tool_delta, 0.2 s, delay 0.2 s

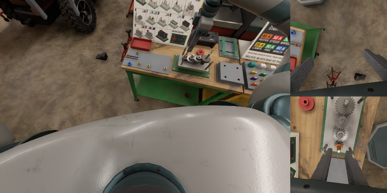R 258 414 463, 0 100 0, -24 0 -97, 33. L -369 263 490, 0 100 0, -98 0 -18, 128. Head -10 69. Camera 557, 0 93 36, 100 0 0

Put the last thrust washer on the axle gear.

R498500491500500500500 L500500500
